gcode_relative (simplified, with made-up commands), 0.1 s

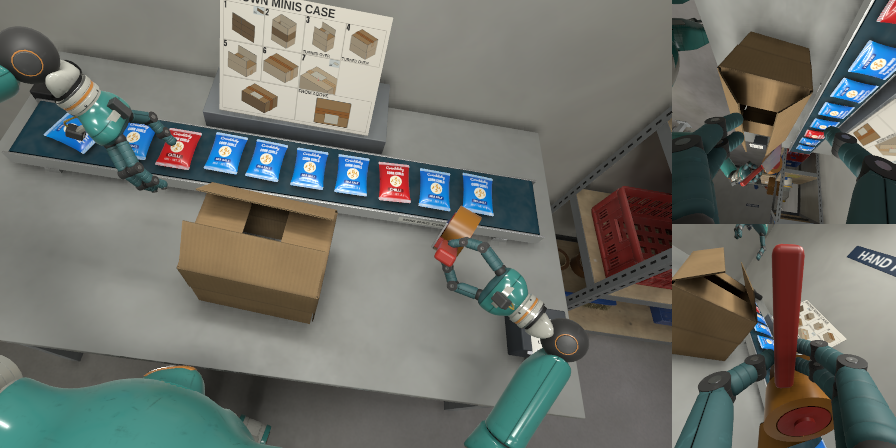R 500 -400 1085, 51 85 -11, 65 -30 70, 16, tips 0 -16 145, 12 17 146, -12 16 146. L 501 157 1133, 5 -55 -84, 97 22 -9, 89, tips 0 54 145, 12 -53 146, -12 -53 147. Base. Camera 143 -182 1745, 47 1 -88, 23 -97 11

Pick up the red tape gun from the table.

T1 G91 G1 X0.0 Y0.0 Z0.0 A0.0 B0.0 C0.0 S0.8
T2 G91 G1 X0.0 Y0.0 Z0.0 A0.0 B0.0 C0.0 S89.8
M100 (base) -7.5 15.4 -1.8
